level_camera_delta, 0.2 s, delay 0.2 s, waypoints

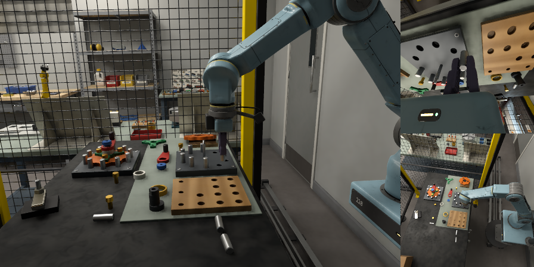R 52 244 715, 0 100 0, 6 0 -100, 13. Base. Camera 318, -1 27 96, 100 3 0

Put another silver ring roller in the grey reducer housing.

R494499573500500502488 B500499500
